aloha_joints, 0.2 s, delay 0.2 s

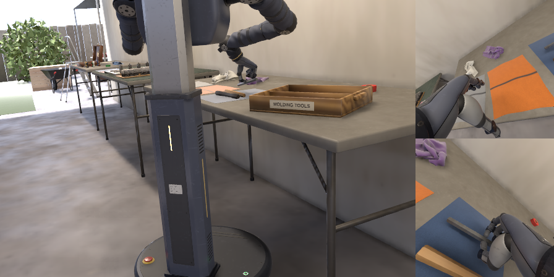R joints 68 14 -93 82 36 -96 118, 572 -68 851, 0 0 -100, 71 -71 0, 3, tips 18 33 107, 18 57 108, 6 45 63, -10 43 56, -22 42 51. L joints 52 28 -5 68 45 -90 -31, 671 350 1022, 0 0 -100, -86 50 0, 96, tips 15 12 123, 21 -106 124, 4 -106 125, -13 -107 122, -28 -104 102. Torso joints 736. Base. Camera -1280 -552 1086, 90 35 -25, 34 -94 -8
[0.916, 0.482, -0.089, 1.193, 0.790, -1.566, -0.539, 1.00, 0.015, 0.012, 0.123, 0.021, -0.106, 0.124, 0.004, -0.106, 0.125, -0.013, -0.107, 0.122, -0.028, -0.104, 0.102, 1.184, 0.243, -1.632, 1.435, 0.636, -1.674, 2.056, 0.03, 0.018, 0.033, 0.107, 0.018, 0.057, 0.108, 0.006, 0.045, 0.063, -0.010, 0.043, 0.056, -0.022, 0.042, 0.051, 0.736, 0.000, 0.000, 0.000]

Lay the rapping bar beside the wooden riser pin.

[0.916, 0.482, -0.089, 1.194, 0.790, -1.566, -0.539, 1.00, 0.015, 0.012, 0.123, 0.021, -0.106, 0.124, 0.004, -0.106, 0.125, -0.013, -0.107, 0.122, -0.028, -0.104, 0.102, 1.165, 0.185, -1.624, 1.469, 0.629, -1.748, 2.109, 0.00, 0.018, 0.040, 0.103, 0.020, 0.050, 0.104, 0.006, 0.045, 0.063, -0.011, 0.042, 0.056, -0.021, 0.041, 0.051, 0.737, 0.000, 0.000, 0.001]
